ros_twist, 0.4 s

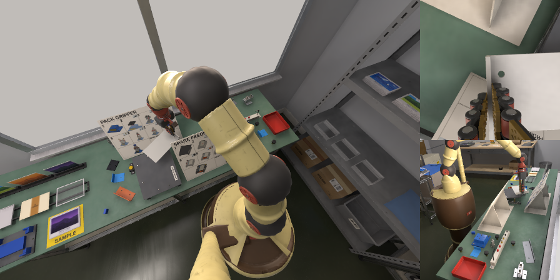R 542 351 182, 6 -2 -100, -69 72 -5, 5. Base. Camera 42 188 952, 47 -7 -88, -13 -99 0

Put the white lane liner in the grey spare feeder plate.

twist: {linear: {x: -0.045, y: 0.106, z: 0.009}, angular: {x: -0.04, y: -0.09, z: 0.69}}
gripper: {position: 0.000}
cmd_vel: {linear: {x: 0.000, y: 0.000}, angular: {z: 0.000}}
